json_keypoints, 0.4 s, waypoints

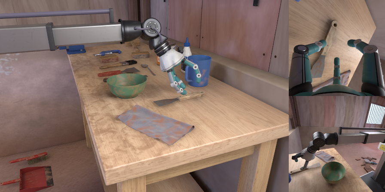R 1001 -144 59, 48 -32 -82, -2 -94 35, 63, tips 0 -40 146, 35 20 147, -34 20 147. Camera 575 -876 378, 30 87 -39, 94 -34 -3
{"arm": {"points": [943.8, -106.1, 157.7, 1002.0, -105.2, 44.8, 1000.4, -183.3, 74.2], "thumb": [0.0, -39.6, 146.4], "index": [34.6, 19.9, 146.7], "middle": [-34.4, 19.8, 146.7]}}

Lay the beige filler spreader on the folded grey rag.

{"arm": {"points": [962.5, -118.4, 144.2, 999.7, -103.5, 23.6, 1002.6, -184.9, 43.6], "thumb": [0.0, -39.7, 146.4], "index": [34.8, 19.9, 146.7], "middle": [-34.9, 19.9, 146.7]}}
